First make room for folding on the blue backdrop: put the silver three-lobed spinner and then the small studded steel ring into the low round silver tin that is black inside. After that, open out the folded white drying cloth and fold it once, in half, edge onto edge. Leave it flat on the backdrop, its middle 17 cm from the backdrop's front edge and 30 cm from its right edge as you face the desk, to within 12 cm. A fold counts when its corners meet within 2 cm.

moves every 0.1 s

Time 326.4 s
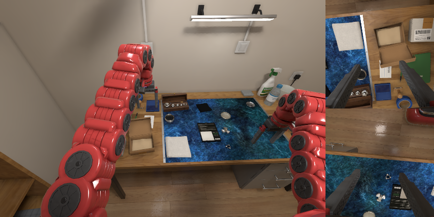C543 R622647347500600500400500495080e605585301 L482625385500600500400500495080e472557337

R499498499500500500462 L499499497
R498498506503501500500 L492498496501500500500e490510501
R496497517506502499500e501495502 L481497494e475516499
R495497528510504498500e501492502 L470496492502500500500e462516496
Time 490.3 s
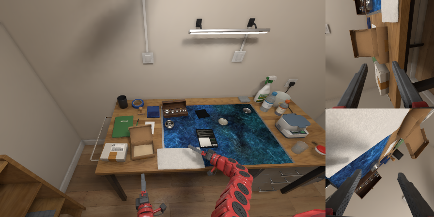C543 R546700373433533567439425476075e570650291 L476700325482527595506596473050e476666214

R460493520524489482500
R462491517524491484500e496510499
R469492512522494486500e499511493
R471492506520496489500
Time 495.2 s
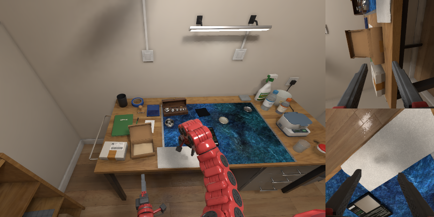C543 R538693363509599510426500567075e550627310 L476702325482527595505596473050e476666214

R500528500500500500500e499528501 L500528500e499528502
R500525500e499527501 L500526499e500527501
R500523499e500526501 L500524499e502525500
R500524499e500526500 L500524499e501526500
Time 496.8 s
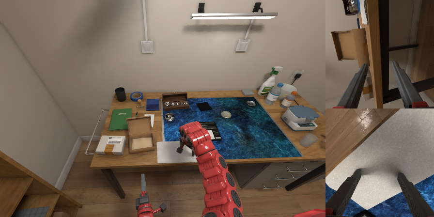C543 R540698364511599512426500567075e549631310 L476700325482527595506596473050e476666214

hold
R501501495
R501502491 L500499500
R501502487
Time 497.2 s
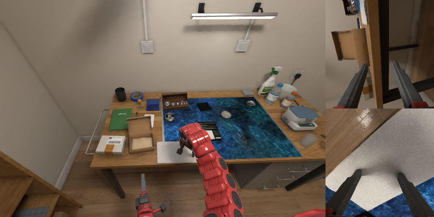C543 R540698363512598513426500567075e550632309 L476700325483527595506596473050e476666214

R501502486500500500500
R501502488
hold
hold
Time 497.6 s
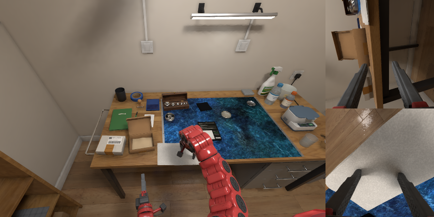C543 R540698361512598513426500567075e552633307 L476700325482527595506596473050e476666214

hold
R508502497
R516502497
R526502497
R533502498
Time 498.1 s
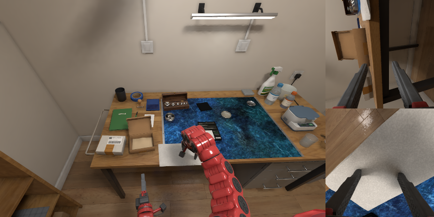C543 R544698360512598513426500567075e555633306 L476700325483527595506596473050e476666214

R539502499
R544502500
R546502500
R547502501
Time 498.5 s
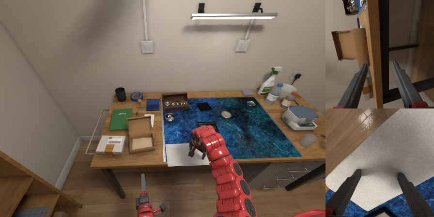C543 R556698361511599513426500567075e563632305 L476700325483527595506596473050e476666214

R547502501
R547502501
R547502501
R500499499500500500500
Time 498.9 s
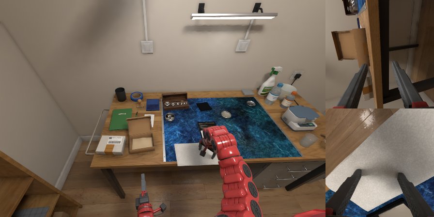C543 R570698361511599513426500567075e569631304 L476700325483527595506596473050e476666214

hold
hold
hold
hold
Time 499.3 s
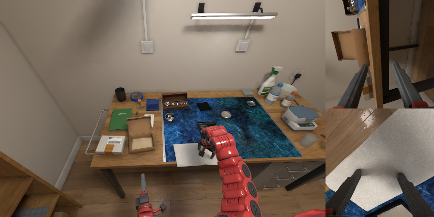C543 R567698361511599512426500567075e568631304 L476700325482527595506596473050e476666214

hold
hold
Le496502501
Le489504503
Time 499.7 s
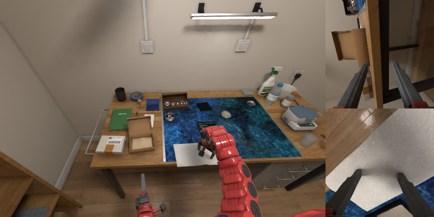C543 R566698361511599512426500567075e568631304 L476700325482527595506596473050e476666214

Le482506504
Le478506507
Le475507509
Le474506511
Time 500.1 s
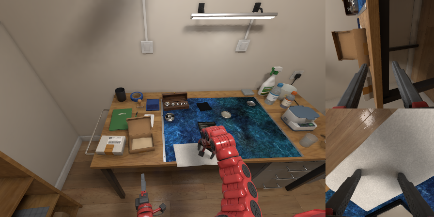C543 R566698361511599512426500567075e568631304 L476700325483527595506596473050e469668216

R500500500 L499502500499500500500e475506512
R500501500 L492511504493502500500e482503510
R500502499 L483522508487504499500e487501510
R500502499501501500500 L476528513483506499500e479500515
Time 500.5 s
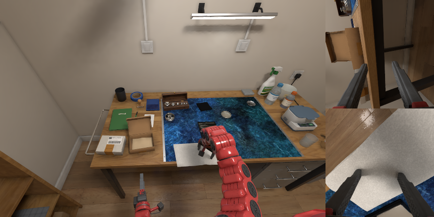C543 R567698361511599513426500567075e568631304 L473705327485536592505593465050e462670219

R502502499 L474529514482508498500
R513502500 L475529514482509497500
R527502500500500500500 L477530512481509498500
R539502501 L484523507486506499500
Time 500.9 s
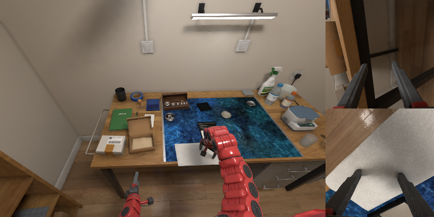C543 R571698362511598513426500567075e569631304 L465714332495553585503585447050e448669229

R545502500 L491513503
R547502500
R547502499
R547502499
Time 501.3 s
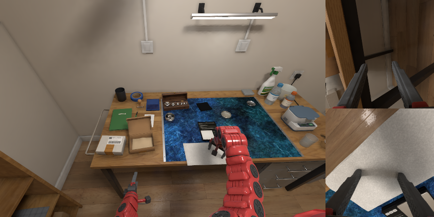C543 R585698362511599512426500567075e574630304 L463717332496557582502582443050e441667234

R546502500
R547503501e514502505
R547503500e515503507
R547502500e513499508
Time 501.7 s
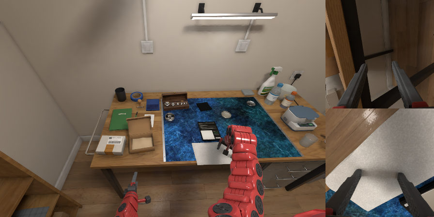C543 R599698363511599513426500567075e578629306 L463717332496557582503582443050e442667234

R547502500 L501499500
R546503500
R546503500
R546503500 L500499500
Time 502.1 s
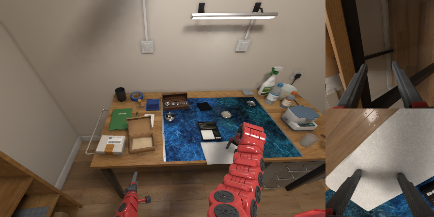C543 R613698364511599513426500568075e581625311 L463716332496557582503582443050e442667234

R546503499 L500499499
R547503500502500498500
R546502500503500497500
R547502500505500496500
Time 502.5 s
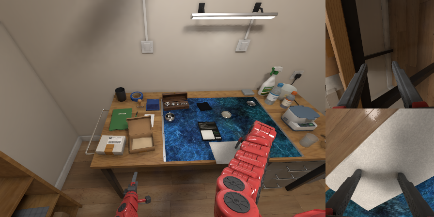C543 R628698364513598514426500568075e587619317 L463716332496557582503582443050e441667233

R548502499506500495500
R547502499507500494500
R546502499507500493500
R544502500508500493500 L500499500
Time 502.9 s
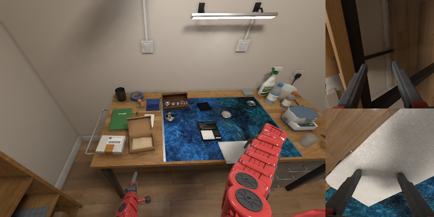C543 R642698365519596521426500568075e595617317 L463716332496557582503582443050e441667233

R542502501508500493500
R535502507510500491500
R527502515511500490500
R516502523513500489500
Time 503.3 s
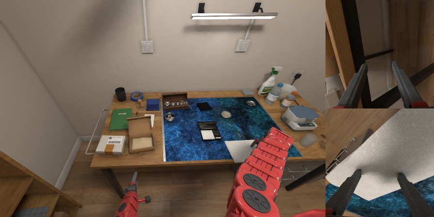C543 R652698368528591530426500568075e599619315 L463716332496557582503582443050e441667234

R508502528513500489500
R503502528512500489500
R499502527511500490500
R498502525511500490500
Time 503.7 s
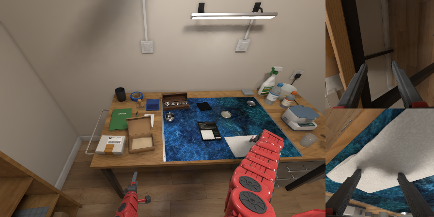C543 R654697377538583541426500568075e596624315 L463716332496557582503582443050e441667234

R498500523510500491500
R497490515
R495478504504500497500
R487469491501501500500
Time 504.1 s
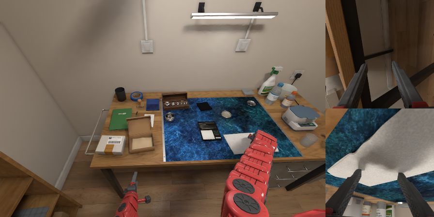C543 R652694381543577547427500568075e591627313 L463716332496557582502582443050e441667233

R478468480499501502500
R468470473497501503500
R462473468496501504500
R456475465495501505500
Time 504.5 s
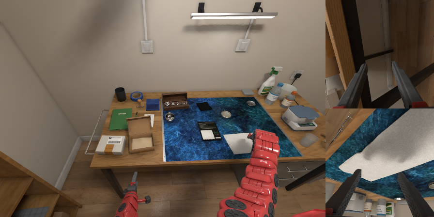C543 R643684373542580544428499569075e591631301 L463716332496557582502582443050e441667233

R453475462494502506500
R452473461494502507500
R452473459493502507500
R452473459493502507500
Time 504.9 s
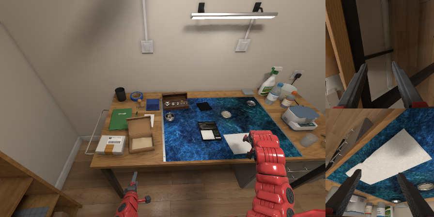C543 R627675361538584538429499571075e593630288 L463716332496557582503582443050e441667233

R453473458493503507500e505483481
R453473459493503507500e506477483
R453472459493503507500e508470486
R461477465494502506500e508473490
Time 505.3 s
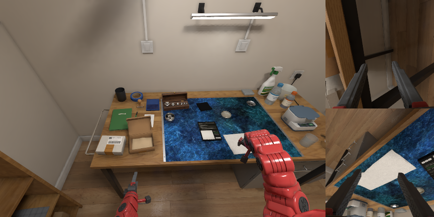C543 R613668349534588533431499573075e595624281 L463717332496557582502582443050e441667234

R476485477495502504500e505481495
R490493488
hold
hold
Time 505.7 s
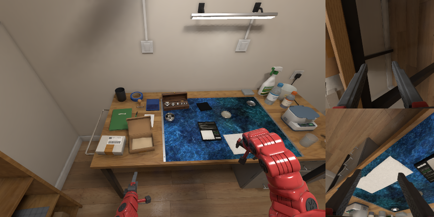C543 R607664344531590529432500574075e596619279 L463717332496557582502582443050e441667234

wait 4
L499499500
hold
hold
L499499499
hold
hold
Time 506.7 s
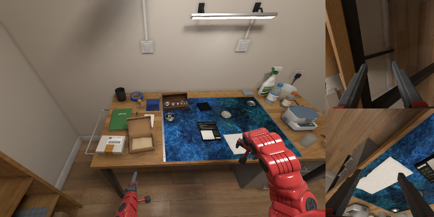C543 R607664344531591529432500574075e597619280 L462717332496557582503582443050e441667234

R478507498500499500500e493500499
R457515497500498500500e485504501
R438521497500497500500
R432522497500497500500
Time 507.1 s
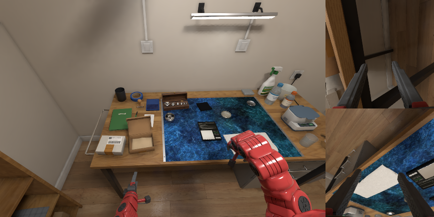C543 R594669343531590529431500572075e593620280 L462716332496557582503582443050e440667234

R432522497500497501500
R432524496500497501500
R431523497500496501500
R431523497
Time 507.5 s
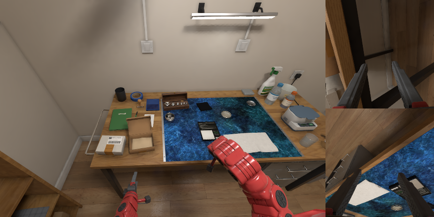C543 R572677342530590531428500570075e582625283 L463716332496557582503582443050e441667234

R431523497500497501500
R435522496500497500500
R453515497
hold
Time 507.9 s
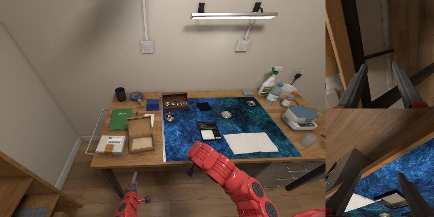C543 R554684341529590531427500568075e570629288 L463716332496557582503582443050e441667234

R491502498500499501500
R498499499
hold
hold
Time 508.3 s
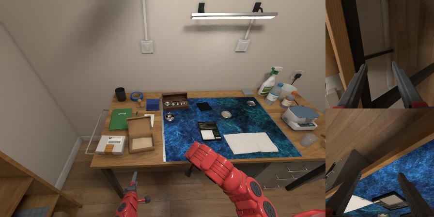C543 R552684341528591531426500567075e569629288 L463716332496557582503582443050e441667234

hold
hold
hold
hold
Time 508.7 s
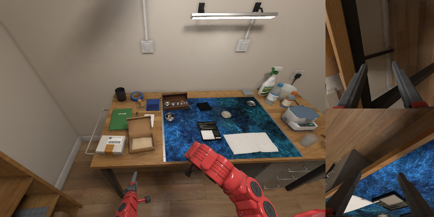C543 R552684341528591531426500567075e569629288 L463716332496557582503582443050e441667234

hold
hold
hold
hold
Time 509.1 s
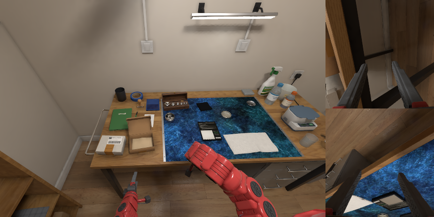C543 R552684341528591531426500567075e569629288 L463716332496557582503582443050e441667234

done
